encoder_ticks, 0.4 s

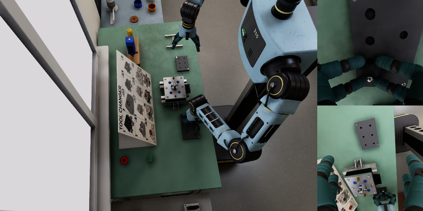R joints 10 74 -43 135 58 -72 -113, 301 -234 1030, 3 13 -99, -98 20 0, 112, tips 19 -66 131, 19 66 131, -19 66 131, -19 -66 131. L joints 23 35 -78 98 -149 72 68, 291 116 846, 0 0 -100, 100 1 0, 13, tips 19 15 109, 19 -15 109, -19 -15 109, -19 14 110. Torso joints 918. Base. Camera 482 577 2106, -1 -41 -91, -100 8 -2
2159,2894,1560,3589,2711,1224,759,112,19,-66,131,19,66,131,-19,66,131,-19,-66,131,2306,2442,1165,3164,351,2863,2822,13,19,15,109,19,-15,109,-19,-15,109,-19,14,110,918,0,0,2048

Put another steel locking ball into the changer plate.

2159,2894,1560,3589,2711,1224,759,112,19,-67,131,19,66,131,-19,66,131,-19,-66,131,2304,2437,1163,3158,348,2860,2824,13,19,14,109,19,-14,109,-19,-15,109,-19,14,109,918,0,0,2048
